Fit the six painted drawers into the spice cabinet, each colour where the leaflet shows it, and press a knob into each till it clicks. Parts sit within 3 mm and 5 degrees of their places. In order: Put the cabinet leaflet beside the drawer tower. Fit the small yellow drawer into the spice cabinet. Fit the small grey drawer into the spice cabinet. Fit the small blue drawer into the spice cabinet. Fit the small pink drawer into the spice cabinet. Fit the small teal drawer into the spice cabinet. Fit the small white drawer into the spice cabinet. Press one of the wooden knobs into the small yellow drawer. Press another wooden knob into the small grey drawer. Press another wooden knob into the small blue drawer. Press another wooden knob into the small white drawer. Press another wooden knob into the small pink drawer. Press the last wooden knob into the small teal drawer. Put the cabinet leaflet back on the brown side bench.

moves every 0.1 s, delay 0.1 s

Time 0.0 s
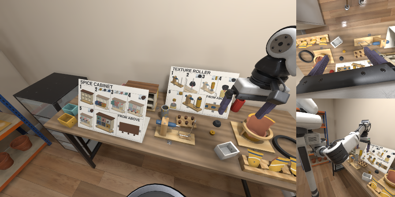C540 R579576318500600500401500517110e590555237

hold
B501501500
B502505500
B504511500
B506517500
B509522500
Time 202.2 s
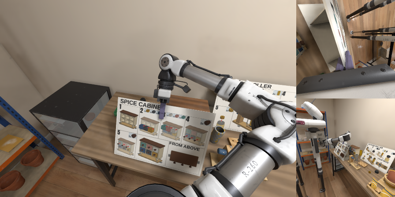C540 R515599334489587452479451415005e578555292

hold
hold
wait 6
R500501500
hold
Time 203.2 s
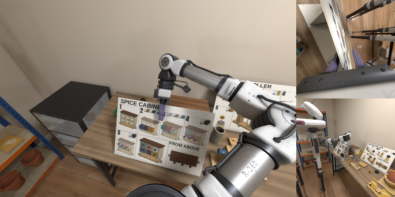C540 R515599334488587452479451415040e578555292

hold
hold
R501496502
R501492504
R502485508
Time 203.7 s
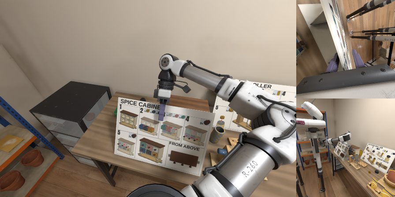C540 R515599334488587452479451415040e578555292

R502480511
R504476514e491488507
R505473515e490486507
R508470513e491485504
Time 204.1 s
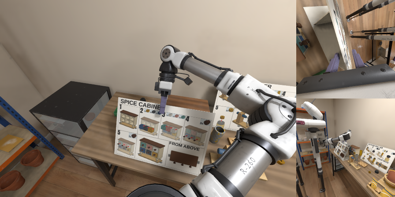C540 R516591338488587452480451415040e575552294

R507470509500500500540e491479500
R490476502500500500540e488478502
R473482497500500500540e486483507
R473483499500500500540e486488509
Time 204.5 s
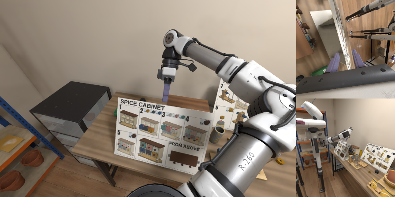C540 R515579342488587452480451415045e570543296

R486481503500500500540e488488506
R507479503500500500540e492480494
R521480501500500500529e494472483
R522484500e495473482
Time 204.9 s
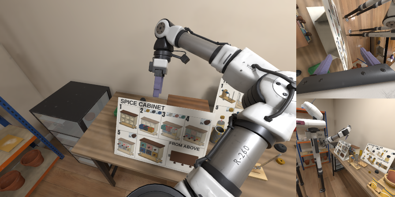C540 R511572342489587452480451415096e566538296

R513490500e495482488
R505496500e497491495
R502499500
hold
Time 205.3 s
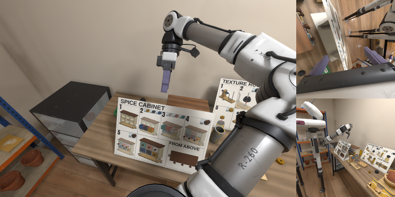C540 R517567342488587452479451415110e565530291

hold
hold
hold
hold
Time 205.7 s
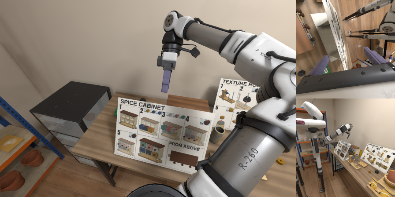C540 R517567342488587452479451415110e565530291

hold
hold
hold
hold
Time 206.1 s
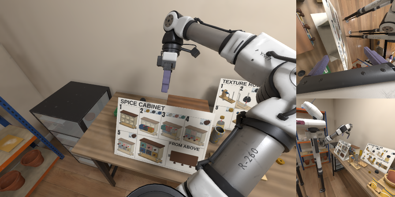C540 R517567342488587452479451415110e565530291

done
